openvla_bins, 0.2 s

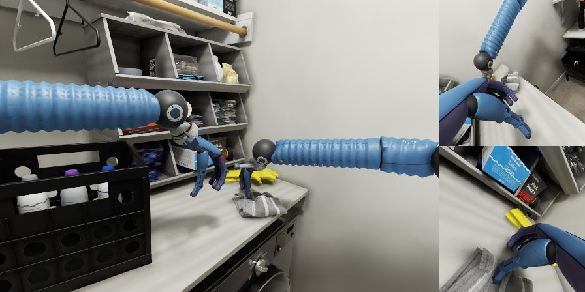R 113 189 926, -6 95 31, -18 -31 93, 57, tips 15 7 144, 23 78 142, 6 78 142, -11 79 137. L -38 114 601, -5 97 24, -78 12 -62, 58, tips 15 -5 144, 23 -78 142, 6 -78 142, -10 -79 138. Camera 432, 5 -97 -24

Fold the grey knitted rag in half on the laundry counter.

129 113 128 120 130 126 126 128 128 128 128 128 128 128 128 128 128 128 128 128 128 128 128 128 128 127 128 128 128 128 128 128 128 128 128 128 128 128
